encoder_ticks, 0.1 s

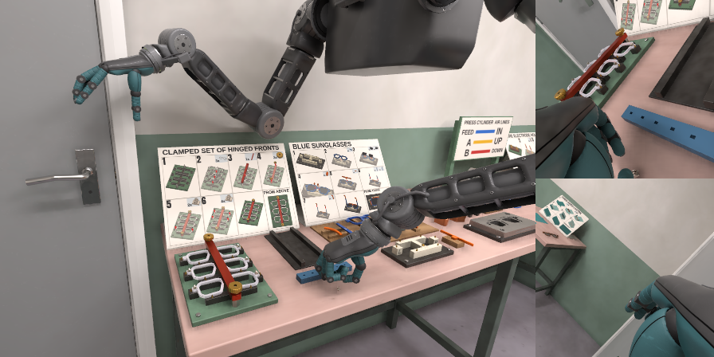R joints 18 12 -14 114 11 -72 4, 603 -164 389, 34 2 -94, 91 25 33, 96, tips 15 -12 123, 21 106 124, 4 106 125, -13 107 122. L joints -29 43 -50 112 -35 -35 59, 161 129 21, 0 0 -100, -88 47 0, 7, tips 17 -31 107, 18 -63 108, 6 -43 74, -10 -41 66. Torso joints 567. Base. Camera 537 586 422, -38 -88 -27, -92 39 3
2256,2189,1891,3344,2171,1230,2097,96,15,-12,123,21,106,124,4,106,125,-13,107,122,1722,2535,1474,3320,1648,1646,2714,7,17,-31,107,18,-63,108,6,-43,74,-10,-41,66,567,0,0,2048

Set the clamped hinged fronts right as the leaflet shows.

2256,2189,1891,3345,2171,1230,2097,96,15,-12,123,21,106,124,4,106,125,-13,107,122,1723,2527,1476,3301,1640,1659,2720,7,18,-30,107,18,-64,108,6,-43,74,-10,-41,65,567,0,0,2048
